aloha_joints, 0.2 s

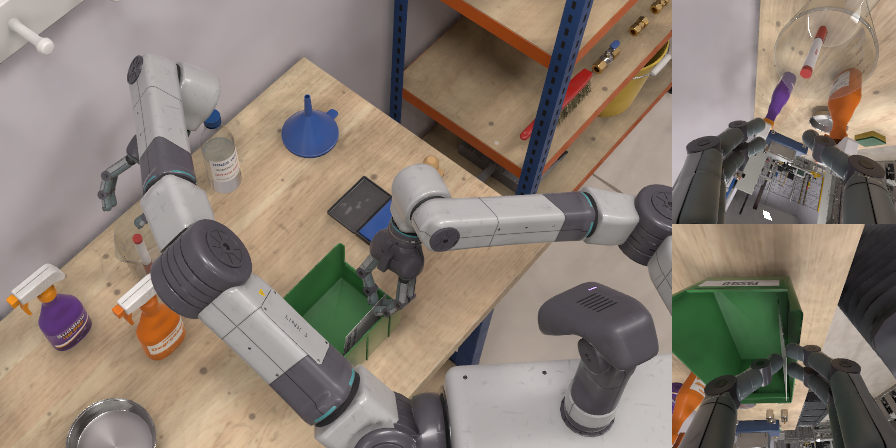R joints 87 -5 -75 98 97 -87 -125, 340 245 1045, -31 28 -91, -68 -74 0, 2, tips 0 -9 144, 12 10 145, -12 10 145. L joints -32 137 12 63 -82 103 -125, 488 651 1140, -48 55 -69, -50 -81 -31, 40, tips 0 29 146, 12 -28 147, -12 -28 147. Torso joints 255. Camera -355 321 2529, 50 -1 -87, -5 -100 -2
[-0.567, 2.392, 0.214, 1.103, -1.424, 1.802, -2.177, 0.32, 0.000, 0.029, 0.146, 0.012, -0.028, 0.147, -0.012, -0.028, 0.147, 1.517, -0.089, -1.303, 1.708, 1.688, -1.518, -2.186, 0.01, 0.000, -0.009, 0.144, 0.012, 0.010, 0.145, -0.012, 0.010, 0.145, 0.255]

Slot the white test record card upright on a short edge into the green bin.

[-0.567, 2.392, 0.214, 1.104, -1.424, 1.802, -2.176, 0.32, 0.000, 0.029, 0.145, 0.012, -0.028, 0.147, -0.012, -0.028, 0.146, 1.522, -0.090, -1.295, 1.708, 1.694, -1.524, -2.183, 0.05, 0.000, -0.012, 0.145, 0.012, 0.011, 0.146, -0.012, 0.011, 0.146, 0.255]
